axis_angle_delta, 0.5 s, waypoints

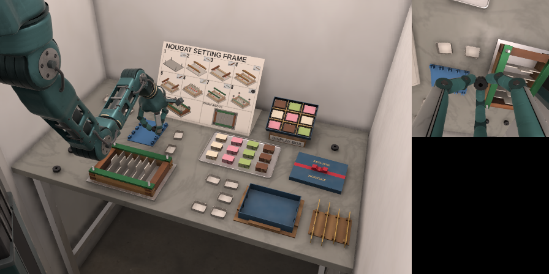R 394 343 126, 0 0 -100, -86 -50 0, 23, tips 0 -19 152, 18 10 151, -17 10 152. Base. Camera 148 -787 1012, 28 72 -63, 93 -36 0

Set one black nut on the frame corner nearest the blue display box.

position: 0.0 0.1 0.0; rotation: -0.01 -0.43 0.90 0.7; gripper: 0.9; thumb: 0.0 0.6 -0.2; index: -0.6 -0.5 -0.3; middle: 0.6 -0.5 -0.3
base: -4.8 0.5 -11.7
